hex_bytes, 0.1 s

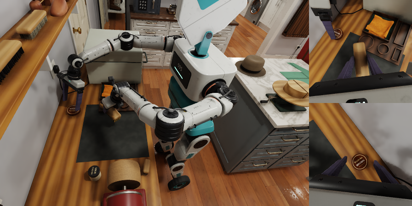R -403 755 694, -21 94 -27, -80 0 60, 106. L -171 721 648, -32 88 34, 73 0 68, 49. Base. Camera 830, 8 71 70, 99 -11 0

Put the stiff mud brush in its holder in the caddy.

8008008008008008002B88AF93985E79C8078DEB0B800800800
